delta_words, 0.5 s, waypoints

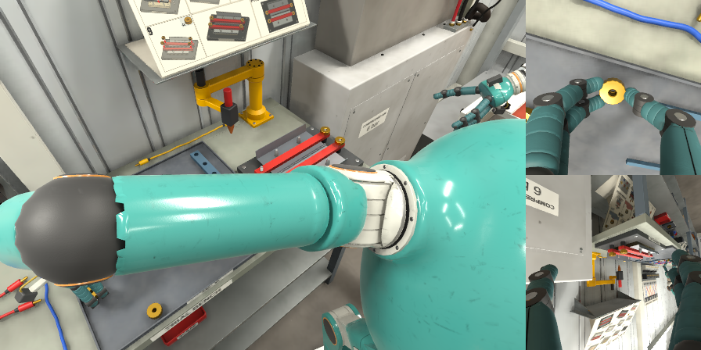R 526 532 728, -83 56 2, -2 0 -100, 126, tips 0 -75 146, 12 74 147, -12 74 147. L -358 646 260, 1 100 -1, -79 1 62, 21, tips 0 20 145, 12 -19 147, -12 -17 146. Base. Camera 683, 0 74 67, 100 0 0

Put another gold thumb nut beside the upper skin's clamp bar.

R right 0 tipaway 0t500500500i500500500m500500500 L right 18 up 14 away 19 ccw 2 close 15t500484494i500515494m500511496
